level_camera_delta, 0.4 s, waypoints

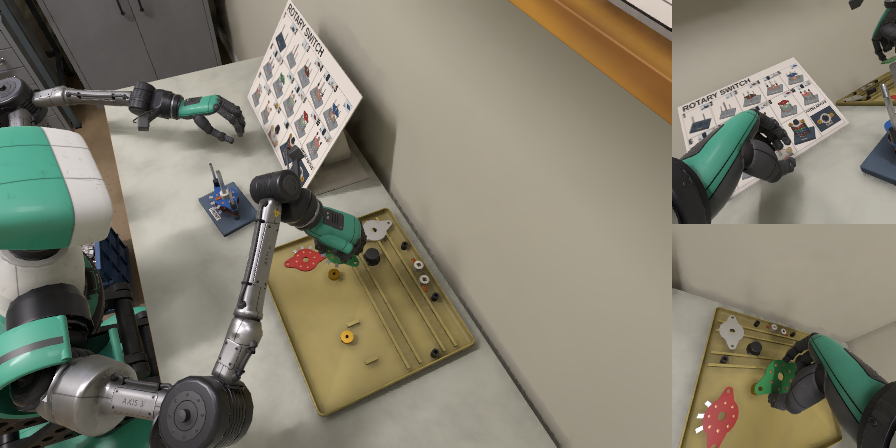R 24 693 428, 1 100 0, 100 -1 -5, 33, tips 15 13 125, 15 78 125, 6 45 63, -10 43 56, -22 42 51. L -235 728 778, 64 75 -16, -77 63 -14, 20, tips 15 -30 124, 21 -64 125, 4 -65 125, -12 -65 122, -27 -67 109. Base. Camera 806, 2 82 58, 100 -2 0

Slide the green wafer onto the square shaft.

R382455581500513501485t501513499i501488499m500500500r500500500l500500500 L500500500500500500501t500500500i500500500m500500500r500500500
